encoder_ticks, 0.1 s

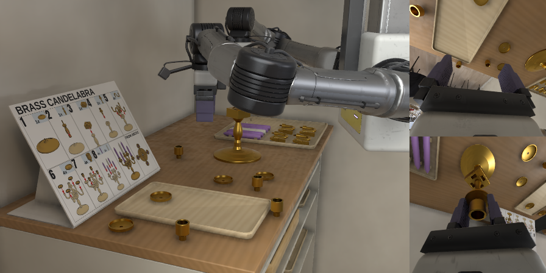R joints 101 59 -76 127 109 -105 -127, 383 -252 1133, 0 0 -100, -31 95 0, 37. L joints 98 37 -83 111 101 -99 75, 466 130 1092, 0 0 -100, 0 -100 0, 94. Torso joints 303. Base. Camera 403 1200 1321, 6 -96 -26, -100 -6 1
3198,2714,1185,3488,3292,851,608,37,3167,2464,1101,3308,3192,927,2905,94,303,0,0,2048

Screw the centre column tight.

3176,2712,1208,3489,3286,840,276,37,3165,2465,1100,3309,3190,929,2905,94,305,0,0,2048
